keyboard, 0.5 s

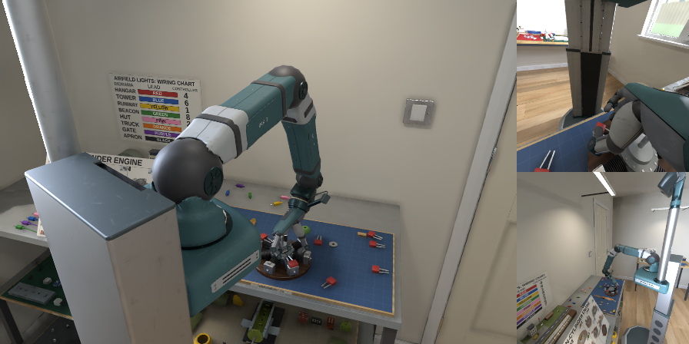R 92 710 831, 22 84 -49, -92 1 -38, 20, tips 17 22 107, 17 72 107, 6 43 74. Base. Camera 794, 0 47 89, 100 1 0

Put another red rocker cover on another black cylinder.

> d74 f23 s7 i11 q4 j11
